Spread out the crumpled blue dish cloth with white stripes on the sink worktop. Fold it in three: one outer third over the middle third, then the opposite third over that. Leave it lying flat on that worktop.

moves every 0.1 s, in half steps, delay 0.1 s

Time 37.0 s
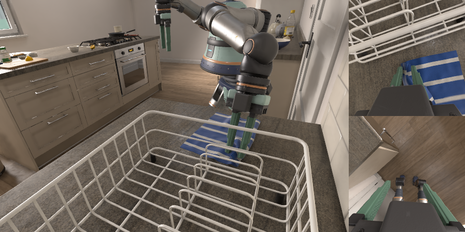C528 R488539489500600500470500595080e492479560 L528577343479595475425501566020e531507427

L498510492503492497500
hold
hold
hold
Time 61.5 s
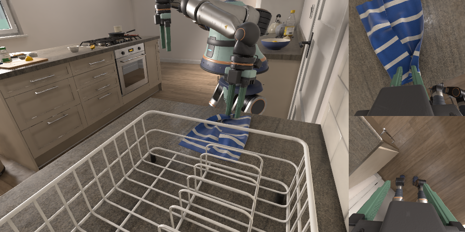C528 R488539489500600500470500595080e492479560 L540577389488599488431501573021e515497457

L525498483500498500500
L501484481499494502500
L472472478495488503500
L442474468491478504500
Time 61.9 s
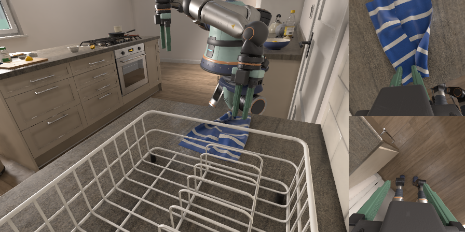C528 R488539489500600500470500595080e492479560 L543575385488598487430501571021e517496453

L420486455489472507500e491508521
L412496448487472507500e491516515
L410498449487472507500e490522511
L408498449487472507500
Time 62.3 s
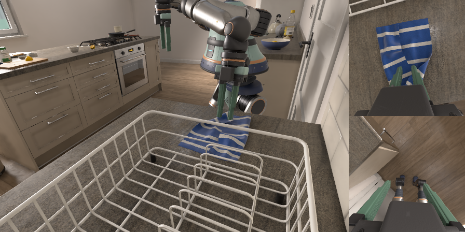C528 R488539489500600500470500595080e492479560 L528572376487597477418502557021e515498456

L410500449487472507500
L415506450487472507500
L422514454490474509500
L444526467491480506500
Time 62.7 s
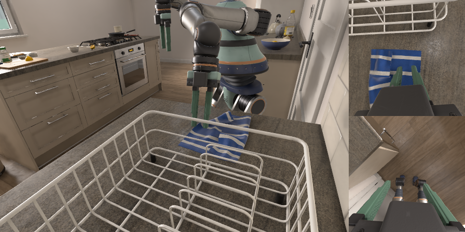C528 R488539489500600500470500595080e492479560 L509572366489594467408503539021e514505456

L468532479493486504500
L487522491
hold
L500500500
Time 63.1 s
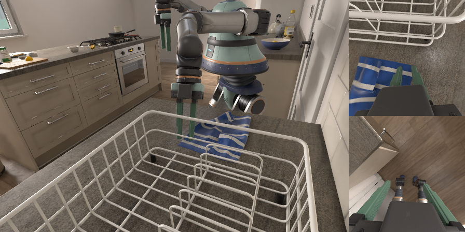C528 R488539489500600500470500595080e492479560 L500577361490592462404502529021e514511454

hold
L500502500
L502514501
L504524501
L504520501
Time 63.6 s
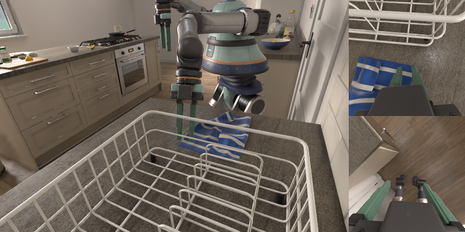C528 R488539489500600500470500595080e492479560 L500579361490592461404501529021e514512454

L502510499
hold
hold
hold
L502508499500500500490
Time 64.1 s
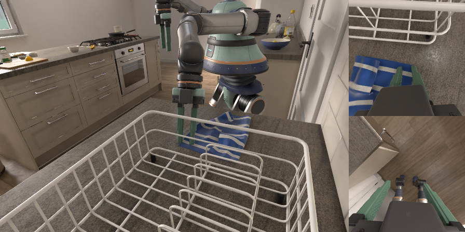C528 R488539489500600500470500595080e492479560 L501581361489591461404501529021e513513454

L504508499500500500490
L506508500502500499490
L506508498502500499494
L506508498502500499495
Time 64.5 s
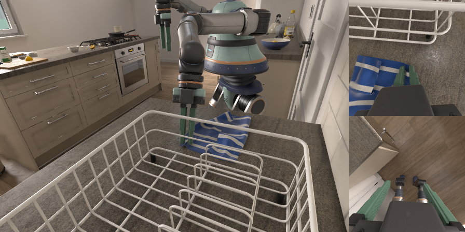C528 R488539489500600500470500595080e492479560 L501581361489591461404500529006e513513454

hold
hold
L508492498501502498500
L513474493501504498500
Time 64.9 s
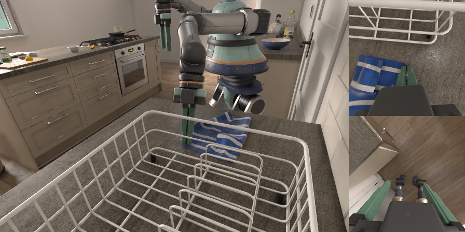C528 R488539489500600500470500595080e492479560 L501581361488591461404500529002e514513454

L523456484500510500500
L533450477500516500500
L542458471500522500500
L549470467500526500500
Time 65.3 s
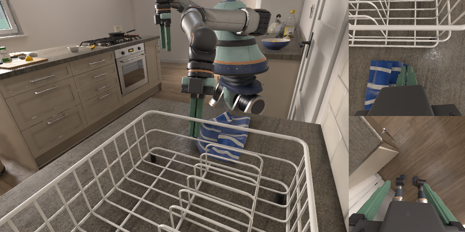C528 R488539489500600500470500595080e492479560 L507572357485592463407501538002e515507451

L553482464500528500500
L554496463500528500500
L551516464500528500500
L543532468500524500500
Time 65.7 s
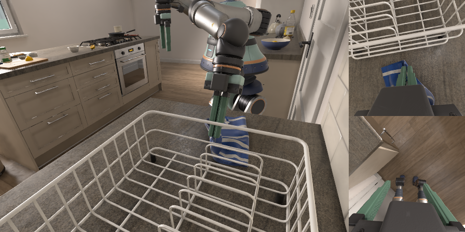C528 R488539489500600500470500595080e492479560 L519569349478592467417501556002e521502440

L529536478498516501500
L518534489498508501500
L507520496500504500500
hold
